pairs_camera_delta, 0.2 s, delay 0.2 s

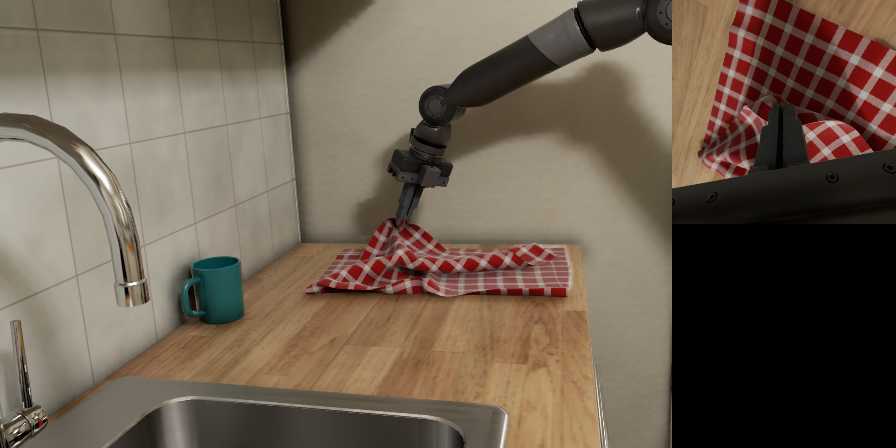R 133 -21 1327, -27 87 40, 89 7 44, 3. Camera 369, -7 -97 -21

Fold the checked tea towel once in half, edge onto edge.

position x=-49 y=+15 z=+70 rotation rx=-5.9 ry=+8.8 rz=+1.1 grip=+1
